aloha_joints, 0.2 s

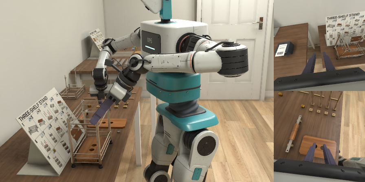R joints 59 63 -91 123 -119 100 -2, 276 -361 103, -19 -39 -90, -91 41 1, 32. L joints 113 77 -116 132 68 -49 37, 472 233 304, 57 -29 -77, -46 -89 0, 32. Torso joints 386. Base. Camera 690 1231 729, -34 -89 -31, -93 37 -4
[1.969, 1.345, -2.032, 2.312, 1.189, -0.856, 0.641, 0.25, 1.023, 1.105, -1.591, 2.150, -2.071, 1.740, -0.027, 0.25, 0.386, 0.000, 0.000, 0.000]

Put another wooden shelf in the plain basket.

[1.968, 1.346, -2.032, 2.312, 1.189, -0.855, 0.640, 0.25, 0.964, 1.061, -1.614, 2.066, -2.115, 1.691, 0.021, 0.25, 0.386, 0.000, 0.000, 0.000]
